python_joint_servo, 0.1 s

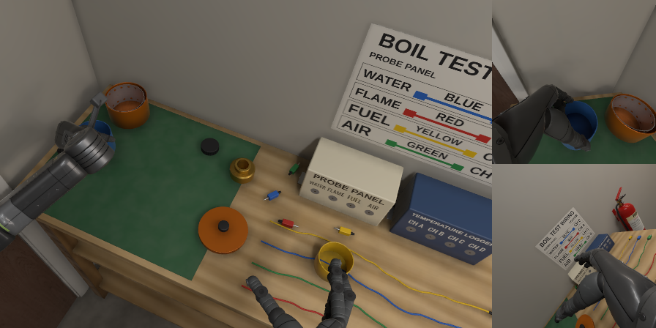R joints 42 3 -41 137 0 -90 113, 413 60 359, 43 89 -18, 90 -44 -3, 96, tips 15 -12 123, 21 106 124, 4 106 125, -13 107 122, -28 104 102. L joints -5 50 20 104 0 -98 125, 345 669 90, 49 37 -79, 59 -80 0, 59, tips 15 5 125, 15 -94 127, 6 -43 64, -10 -41 57, -21 -40 52. Torso joints 330. Base. Camera 218 -16 887, 40 40 -82, 78 -62 7
right.servo_j([0.735, 0.054, -0.717, 2.398, -0.005, -1.566, 1.975])
right.gripper.move(0.096)
right.move_thumb(0.015, -0.012, 0.123)
right.move_index(0.021, 0.106, 0.124)
right.move_middle(0.004, 0.106, 0.125)
right.move_ring(-0.013, 0.107, 0.122)
right.move_little(-0.028, 0.104, 0.102)
left.servo_j([-0.088, 0.870, 0.357, 1.815, 0.009, -1.711, 2.175])
left.gripper.move(0.059)
left.move_thumb(0.015, 0.005, 0.125)
left.move_index(0.015, -0.094, 0.127)
left.move_middle(0.006, -0.043, 0.064)
left.move_ring(-0.010, -0.041, 0.057)
left.move_little(-0.021, -0.040, 0.052)
torso.move(0.330)
base.move(0.000, 0.000, 0.000)

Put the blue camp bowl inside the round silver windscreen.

right.servo_j([0.735, 0.055, -0.716, 2.398, -0.005, -1.565, 1.975])
left.servo_j([-0.029, 0.939, 0.386, 1.827, 0.078, -1.760, 2.096])
left.gripper.move(0.044)
left.move_thumb(0.016, -0.039, 0.124)
left.move_index(0.017, -0.056, 0.125)
left.move_middle(0.006, -0.044, 0.064)
left.move_ring(-0.011, -0.042, 0.056)
left.move_little(-0.021, -0.041, 0.051)
